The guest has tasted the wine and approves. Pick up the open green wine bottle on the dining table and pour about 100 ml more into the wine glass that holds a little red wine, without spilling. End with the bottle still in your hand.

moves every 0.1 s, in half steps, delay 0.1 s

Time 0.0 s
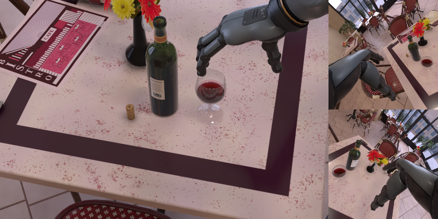C552 R544684503501600500403500523096t517487622i529606624m506607625r482607621e627693535 L526669406500600500597500477096t517513622i529394623m506393625r482393621e570680333

hold
L494508500504500499500e505498490
L485518501508500497500e510498480
L479528501514500497500e519500468
L473534503518500496500e519512470
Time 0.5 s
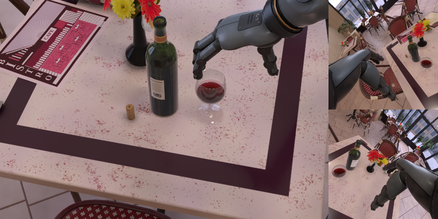C552 R544684503501600500403500523096t517487622i529606624m506607625r482607621e626694535 L523672406501600504597500477096t517513622i529394623m506393625r482393621e571680331

L471538502520500495500e514524480
L467544503520500495500
L463546504521500495500
L462552507525500493500
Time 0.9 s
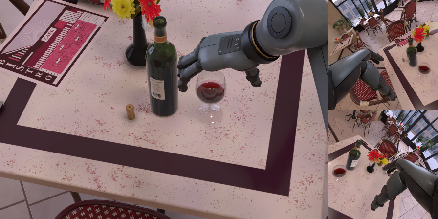C552 R544684503501600500403500523096t517487622i529606623m506607625r482607621e627693535 L517681407504598518597500476096t517513622i529394623m506393625r482393621e574684326

L462554507527500493500
L462554507528498495500
L463558509530498494500
L461560509530500494500
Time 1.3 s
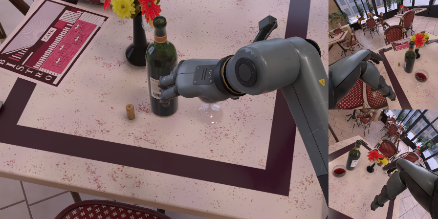C552 R544684503501600500403500523096t517487622i529606623m506607625r482607621e627693535 L509693409509592538597500477096t517513622i529394623m506393625r482393621e577694325

L462560511529500492500
L463560511531498491500
L466558512533498493500
L469558513533500493500
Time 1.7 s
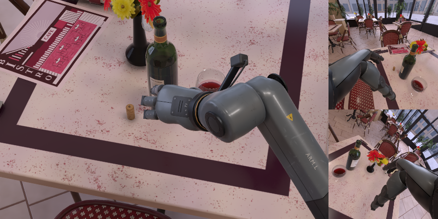C552 R544684503501600500403500523096t517487622i529606623m506607625r482607621e627693535 L500705412514580558597499477096t517513622i529394623m506393625r482393621e581705327

L469558515532500493500
L470558517531498491500
L472556518533498491500
L474554517533500493500
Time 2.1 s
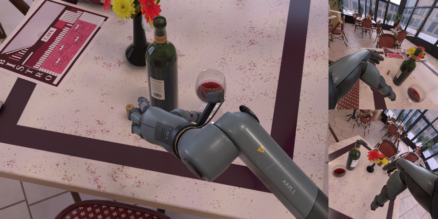C552 R544684503501600500403500523096t517487622i529606623m506607625r482607621e627693535 L494717417519563576597499477096t517513622i529394623m506393625r482393621e584715331

L476550517532500493500
L479548518529498492500
L483548519529498492500
L486546520529500492500
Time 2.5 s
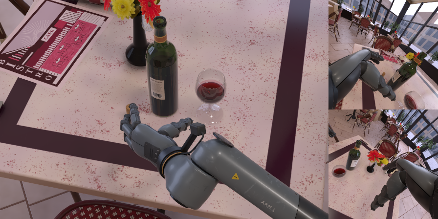C552 R544684503501600500403500523096t517487622i529606623m506607625r482607621e627693535 L489728421521542588597500476096t517513622i529394623m506393625r482393621e585722339

L486542520527500493500
L488538519525498493500
L489534517523498494500
L491530516523500494500
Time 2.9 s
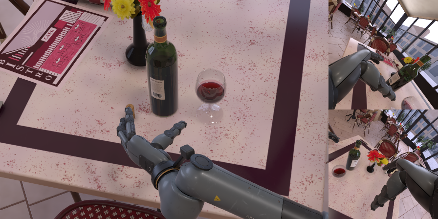C552 R544684503501600500403500523096t517487622i529606623m506607625r482607621e627693535 L486736425523522595597500477096t517513622i529394623m506393625r482393621e585727349

L493528517521500495500
L495528517518500496500
L496522514515500495500
L498518511513500495500
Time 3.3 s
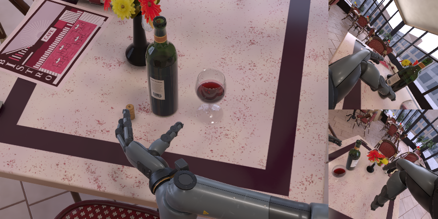C552 R544684503501600500403500523096t517487622i529606623m506607625r482607621e627693535 L484741429524506597597500476096t517513622i529394623m506393625r482393621e583727357

L499512509509500497500
hold
hold
hold
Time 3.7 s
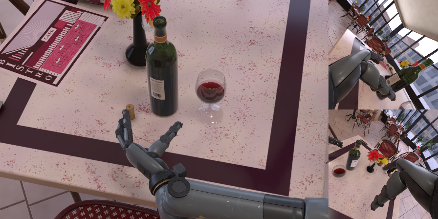C552 R544684503501600500403500523096t517487622i529606623m506607625r482607621e627693535 L484743431524500597597499476096t517513622i529394623m506393625r482393621e582726361

hold
L501502504r500503500
L501504510t500493502i500504501m500502500
L502504518t500498501i500502501r500502500
L503502522t500491502i500505501m500504500
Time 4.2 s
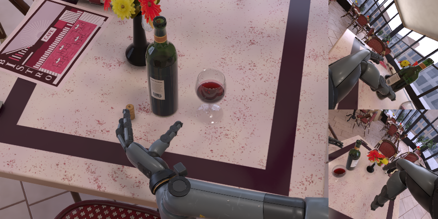C552 R544684503501600500403500523096t517487622i529606623m506607625r482607621e627693535 L484744431524501597597499476096t517512622i529395624m506393625r482395621e582726362

L505504526t500502500i500499500m500501500
L504504530
L505504534
L507506538
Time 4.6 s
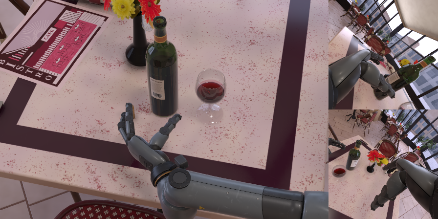C552 R544684503501600500403500523096t517487622i529606623m506607625r482607621e627693535 L485745437524500597597499476096t517509623i529396624m506396625r482396621e582726365

L507506540
L508504542
L509504544
L511504545
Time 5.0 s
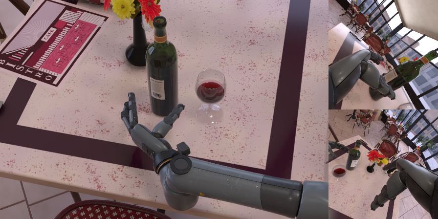C552 R544684503501600500403500523096t517487622i529606623m506607625r482607621e627693535 L486746446524501597597499476096t517511623i529396624m506396625r482396621e582726369

L511504545
L511504543
L510502541
L509502539
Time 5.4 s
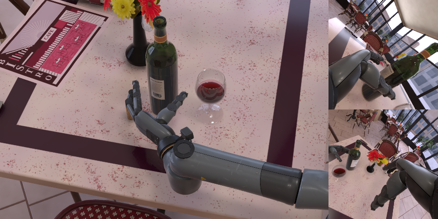C552 R544684503501600500403500523096t517487622i529606623m506607625r482607621e627693535 L488747456524500597597499476096t517511623i529396624m506396625r482396621e582726374

L509502537e497492516
L510502535e498492513
L509500531e501496515
L507498527e501498515
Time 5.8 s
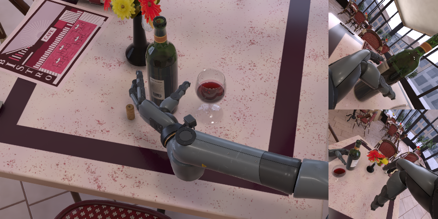C552 R544684503501600500403500523096t517487622i529606623m506607625r482607621e627693535 L490747464524501597597499476096t517511623i529396624m506396625r482396621e582724378

L505500520e501498510
L505500515e501498508
Le501498504
hold
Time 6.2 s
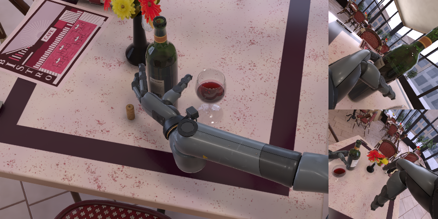C552 R544684503501600500403500523096t517487622i529606623m506607625r482607621e627693535 L491747469524500597597499476096t517511623i529396624m506396625r482396621e582724381

hold
Lt500499501i500502501m500503500r500503500
L500500500t500497501i500505501m500505500r500505500
Lt500495501m500505500
Lt500495501i500505500m500505500r500505500
